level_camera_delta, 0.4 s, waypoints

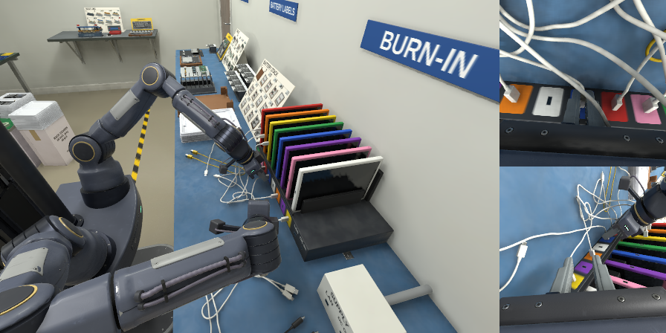R 28 490 389, 3 61 79, 2 -79 61, 28. L 62 574 634, 55 82 14, -24 0 97, 7. Base. Camera 607, 1 64 77, 100 -1 0

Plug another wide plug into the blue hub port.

R500500500500499500503 L499501500500500498497 B500500500
